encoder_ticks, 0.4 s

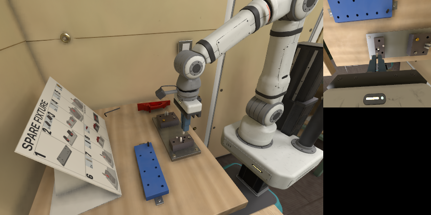R joints 6 3 116 0 61 4, 455 -38 118, 0 0 -100, -16 -99 0, 5. Torso joints 399. Camera 722 318 473, -38 -76 -53, -89 46 -2
2111,2078,3373,2049,2744,2089,5,399

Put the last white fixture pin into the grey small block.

2121,2080,3400,2050,2715,2073,0,399
